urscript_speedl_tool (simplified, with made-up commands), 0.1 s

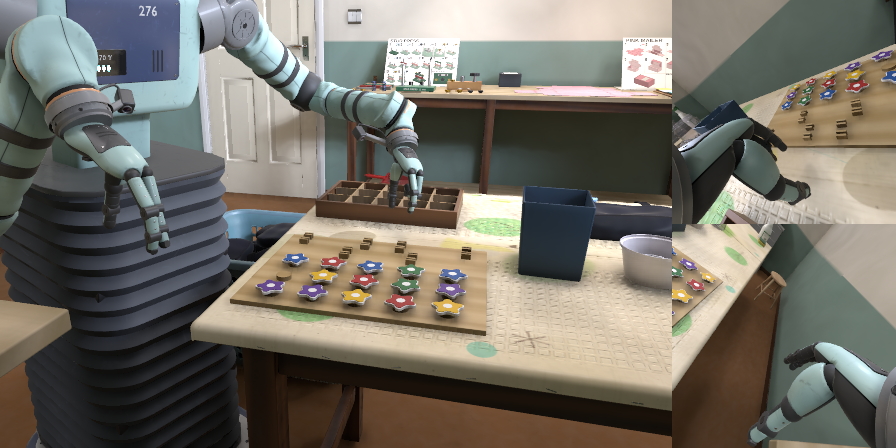R -218 193 545, 0 100 0, 77 0 -64, 81, tips 13 -10 103, 18 89 104, 3 89 105. L 125 301 987, -16 97 -20, -46 11 88, 33, tips 13 -7 105, 13 -69 105, 5 -37 63. Base. Camera 364, 0 32 95, 100 0 0

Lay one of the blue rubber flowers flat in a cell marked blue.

right: speedl(in_tool([0.000, 0.000, 0.000, 0.00, 0.00, 0.00]), a=5)
right: rq_move(0)
right: set_thumb([0.000, 0.000, 0.000])
right: set_index([0.000, 0.000, 0.000])
right: set_middle([0.000, 0.000, 0.000])
left: speedl(in_tool([0.048, -0.176, 0.033, -0.05, -0.24, -0.26]), a=5)
left: rq_move(162)
left: set_thumb([-0.001, -0.022, 0.000])
left: set_index([0.000, 0.038, 0.000])
left: set_middle([0.000, 0.000, -0.018])
set_base([0.000, 0.000, 0.00])
